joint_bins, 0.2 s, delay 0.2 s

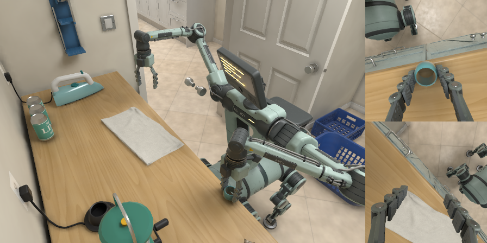R joints 10 130 4 99 -48 98 155, 390 -440 1029, 0 0 -100, -58 82 0, 80. L joints 135 62 -109 120 118 -99 56, 410 248 927, 0 0 -100, 0 100 0, 45. Torso joints 231. Camera 828 619 1663, -41 -67 -62, -85 53 -1

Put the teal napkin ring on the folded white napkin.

128 128 128 128 128 128 128 176 131 126 132 123 132 123 127 67 128
